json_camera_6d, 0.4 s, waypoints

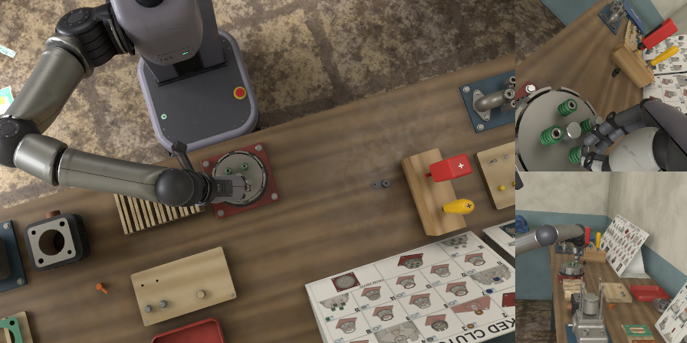R -57 33 1007, -2 12 99, 100 -4 2, 6, tips 13 31 104, 20 48 105, 5 50 106, -8 35 48. Base. Camera 1122, 0 -11 -99
{"arm": {"position": [-0.057, 0.033, 1.007], "rotation": [-0.040, -0.992, 0.119, 0.999, -0.038, 0.021], "gripper": 0.006, "thumb": [0.013, 0.031, 0.104], "index": [0.020, 0.048, 0.105], "middle": [0.005, 0.050, 0.106], "ring": [-0.008, 0.035, 0.048]}, "base": [0.000, 0.000, 0.000]}

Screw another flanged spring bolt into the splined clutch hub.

{"arm": {"position": [-0.056, 0.032, 1.008], "rotation": [0.765, -0.640, 0.070, 0.644, 0.760, -0.085], "gripper": 0.000, "thumb": [0.014, 0.045, 0.099], "index": [0.018, 0.041, 0.103], "middle": [0.005, 0.043, 0.102], "ring": [-0.008, 0.036, 0.047]}, "base": [0.000, 0.000, 0.000]}
